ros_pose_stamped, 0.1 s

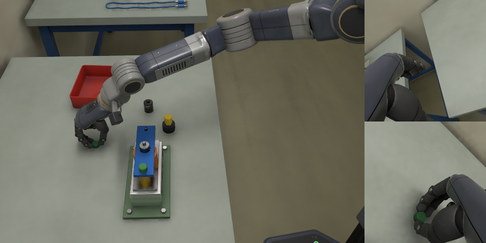R 664 -329 18, 0 0 -100, 99 -11 0, 12, tips 15 32 124, 24 60 125, 6 59 125, -10 40 66, -22 39 59. L 413 302 276, 0 0 -100, -100 0 0, 96, tips 15 12 123, 21 -106 124, 4 -106 125, -13 -107 122, -28 -104 102. Base. Camera 540 358 760, -12 -69 -71, -98 18 -1
right_pose: {position: {x: 0.6636, y: -0.3289, z: 0.0184}, orientation: {x: -0.745, y: -0.667, z: 0.001, w: 0.001}}
right_gripper: {position: 0.0125}
right_thumb: {thumb_x: 0.0152, thumb_y: 0.0322, thumb_z: 0.1243}
right_index: {index_x: 0.0237, index_y: 0.0602, index_z: 0.1253}
right_middle: {middle_x: 0.0061, middle_y: 0.0593, middle_z: 0.1253}
right_ring: {ring_x: -0.0102, ring_y: 0.0400, ring_z: 0.0655}
right_little: {little_x: -0.0215, little_y: 0.0386, little_z: 0.0591}
left_pose: {position: {x: 0.4131, y: 0.3021, z: 0.2762}, orientation: {x: -0.707, y: 0.707, z: -0.001, w: 0.000}}
left_gripper: {position: 0.0960}
left_thumb: {thumb_x: 0.0150, thumb_y: 0.0120, thumb_z: 0.1231}
left_index: {index_x: 0.0211, index_y: -0.1057, index_z: 0.1242}
left_middle: {middle_x: 0.0040, middle_y: -0.1062, middle_z: 0.1253}
left_ring: {ring_x: -0.0125, ring_y: -0.1069, ring_z: 0.1215}
left_little: {little_x: -0.0282, little_y: -0.1044, little_z: 0.1022}
base: {forward: 0.0000, left: 0.0000, turn_left: 0.000}

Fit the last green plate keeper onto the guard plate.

right_pose: {position: {x: 0.6628, y: -0.3285, z: 0.0226}, orientation: {x: -0.745, y: -0.667, z: 0.001, w: 0.001}}
right_gripper: {position: 0.0000}
right_thumb: {thumb_x: 0.0159, thumb_y: 0.0452, thumb_z: 0.1206}
right_index: {index_x: 0.0229, index_y: 0.0555, index_z: 0.1238}
right_middle: {middle_x: 0.0057, middle_y: 0.0533, middle_z: 0.1235}
right_ring: {ring_x: -0.0102, ring_y: 0.0399, ring_z: 0.0629}
right_little: {little_x: -0.0205, little_y: 0.0395, little_z: 0.0571}
base: {forward: 0.0002, left: 0.0000, turn_left: 0.000}
